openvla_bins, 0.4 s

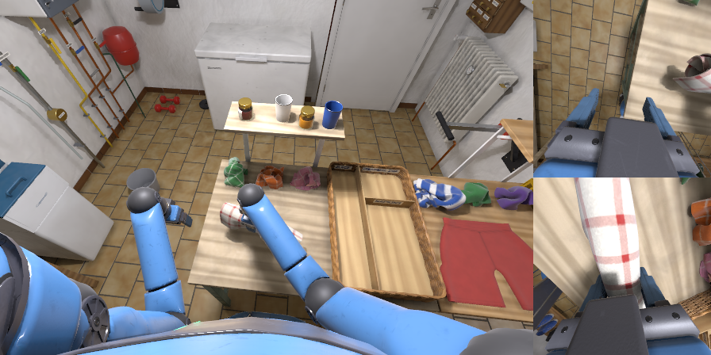R -41 161 855, 2 48 88, 37 -82 44, 57. L -313 152 807, 3 40 91, 99 8 -7, 80. Base. Head 6 54. Camera 918, 0 -58 -81

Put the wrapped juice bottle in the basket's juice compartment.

183 120 117 119 150 168 131 128 128 128 128 128 128 218 128 128 128 128 128
